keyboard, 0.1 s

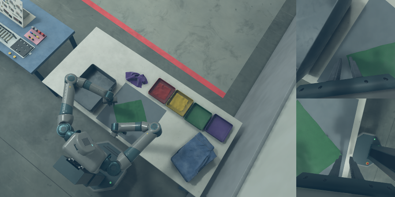R -180 2130 415, 0 100 0, -54 0 -84, 30. L -251 2130 697, 0 100 0, 99 0 10, 30. Base. Camera 2976, 5 94 34, 100 -5 0

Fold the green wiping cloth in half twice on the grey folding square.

R> d1 f1 w1 L> d1 f1 w1 e3
